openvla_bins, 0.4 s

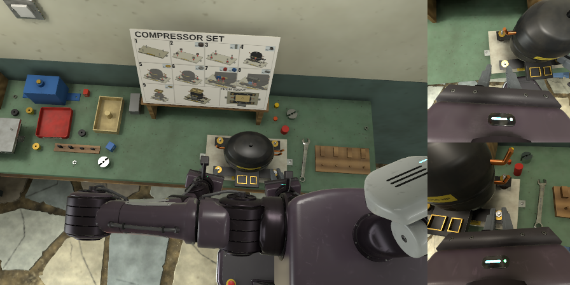R 216 106 1316, -9 -48 87, 99 -13 3, 12. L -15 97 1244, 13 -26 96, 97 21 -8, 32. Base. Camera 1339, 0 -32 -95

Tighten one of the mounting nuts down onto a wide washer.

127 129 128 128 144 178 23 128 128 128 128 128 128 75 128 128 128
